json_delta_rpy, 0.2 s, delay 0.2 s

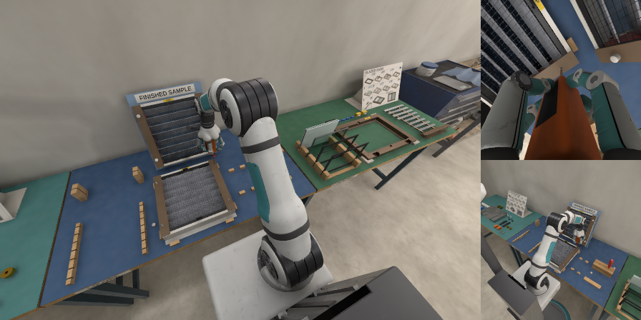R 649 37 190, -1 2 -100, 0 -100 -2, 43, tips 0 -27 145, 28 -13 146, 23 22 145, -15 25 145, -23 -7 145. Base. Camera 12 156 846, 59 -26 -76, -40 -92 0

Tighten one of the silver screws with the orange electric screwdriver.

{"arm": {"grip": 0.17, "little": {"little_x": 0.1, "little_y": -1.4, "little_z": 0.4}}}
